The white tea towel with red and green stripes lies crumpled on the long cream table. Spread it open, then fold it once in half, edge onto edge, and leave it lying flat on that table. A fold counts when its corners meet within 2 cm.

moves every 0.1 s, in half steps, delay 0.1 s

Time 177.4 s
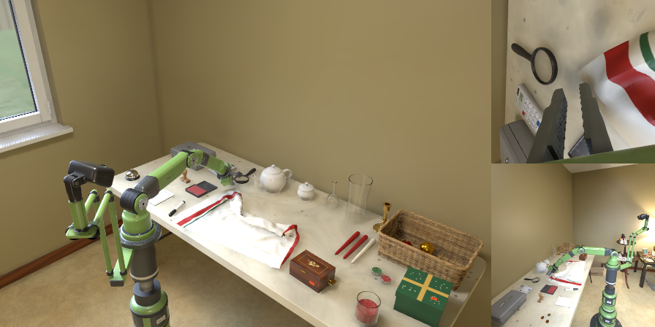C527 R483774728530577556504558418029

R513450386461494517500
R514456384459494516500
R514456382459492516500
R515456380461492517500
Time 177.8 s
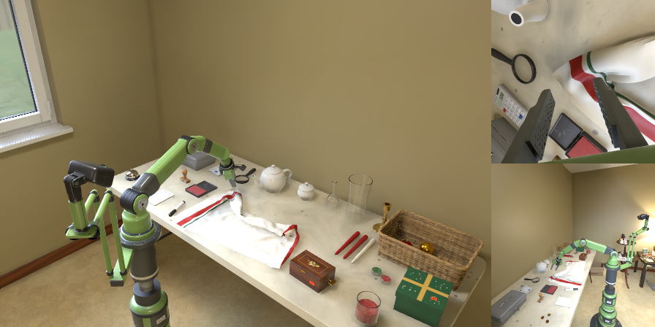C527 R485765709521590539503539408051

R517460378465492514525
R518468376472492511500
R520478375480490507500
R522486376486488505500
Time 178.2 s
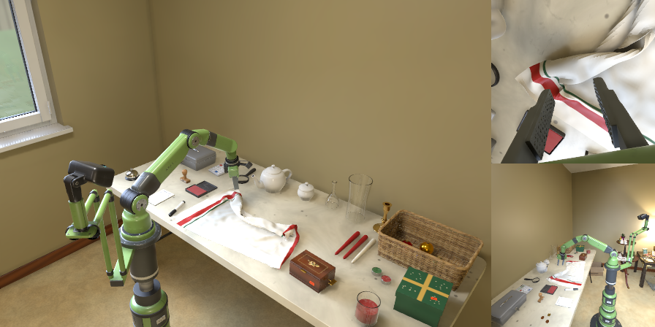C527 R488757683510598517506516402059

R526492377491486504500
R525494378493486502500
R525494380493488502500
R525494378493488502500
